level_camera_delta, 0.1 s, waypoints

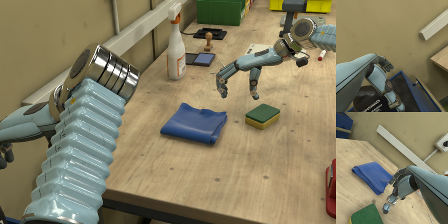R 193 516 980, -3 100 -2, -98 -3 22, 74, tips 16 44 128, 25 135 127, 6 135 127, -11 136 123, -28 139 106. L -233 377 489, 0 100 0, 94 0 -34, 108, tips 16 -23 126, 25 -155 127, 6 -155 127, -11 -156 122, -28 -156 103. Camera 605, -2 50 86, 100 4 0

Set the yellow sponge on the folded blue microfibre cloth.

R511502498497507501502t500497500i500502500m500502500r500502500l500502500 L500500500500500500500
